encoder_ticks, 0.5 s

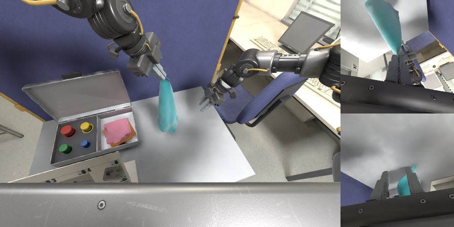R joints 93 35 -116 94 -44 20 53, 531 -166 130, -9 47 -88, -99 -17 2, 35. L joints 122 24 -102 119 -52 11 80, 474 28 380, 19 -43 -88, 88 -32 35, 2. Torso joints 790. Base. Head 0 56. Camera 121 0 673, 56 0 -83, 0 -100 0
3105,2444,734,3117,1547,2271,2654,35,3436,2317,892,3402,1457,2171,2954,2,790,0,0,2048,2047,2687

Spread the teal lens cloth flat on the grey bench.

3062,2465,758,3085,1599,2342,2608,35,3463,2286,877,3366,1433,2237,2708,0,790,0,0,2048,2047,2687
